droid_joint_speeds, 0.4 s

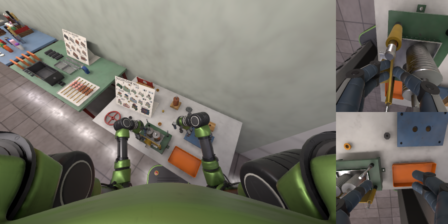R joints -13 -14 129 30 -87 138, 377 -90 291, -2 2 -100, -47 -88 -1, 71, tips 0 -45 145, 12 44 147, -12 44 147. L joints 9 -14 111 33 -80 147, 371 180 190, -25 -21 -94, 85 -52 -11, 3, tips 0 10 145, 12 -10 147, -12 -11 146. Torso joints 775. Base. Head 0 60. Camera 99 0 1024, 50 0 -87, 0 -100 0

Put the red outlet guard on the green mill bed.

[0.00, 0.00, 0.00, 0.00, 0.00, 0.00, 0.42, 0.000, 0.000, 0.000, 0.000, 0.000, 0.000, 0.000, 0.000, 0.000, 0.01, 0.01, 0.28, -0.02, -0.25, 0.15, 0.94, 0.000, 0.005, 0.000, 0.000, 0.000, 0.000, 0.000, 0.000, 0.000, 0.000, 0.000, 0.000, 0.000, 0.00, 0.00]
